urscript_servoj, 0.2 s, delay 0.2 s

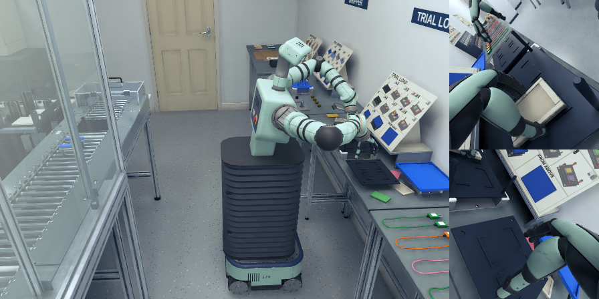R joints 52 101 -43 139 88 -59 60, 410 -261 114, -1 0 -100, 92 39 -1, 81, tips 13 -10 103, 18 89 104, 3 90 105. L joints 107 57 -104 108 134 -35 -31, 450 44 67, 0 -2 -100, 0 100 -2, 53, tips 13 -5 105, 17 -71 105, 3 -71 105. Torso joints 211. Base. Camera -231 -1599 877, 1 88 -47, 100 -3 -3
servoj([0.9066, 1.7624, -0.7460, 2.4335, 1.5274, -1.0231, 1.0412]) # right
rq_move(0) # right
set_thumb([0.013, -0.010, 0.103]) # right
set_index([0.018, 0.089, 0.104]) # right
set_middle([0.003, 0.090, 0.105]) # right
servoj([1.8675, 0.9864, -1.8155, 1.8887, 2.3439, -0.6101, -0.5394]) # left
rq_move(87) # left
set_thumb([0.013, -0.005, 0.105]) # left
set_index([0.017, -0.071, 0.105]) # left
set_middle([0.003, -0.071, 0.105]) # left
set_torso([0.211])
set_base([0.000, 0.000, 0.0000])

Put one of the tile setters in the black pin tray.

set_middle([0.003, 0.089, 0.105]) # right
servoj([1.8489, 0.9714, -1.8095, 1.8723, 2.3497, -0.6192, -0.5487]) # left
rq_move(133) # left
set_thumb([0.014, -0.023, 0.104]) # left
set_index([0.017, -0.059, 0.104]) # left
set_middle([0.004, -0.065, 0.104]) # left
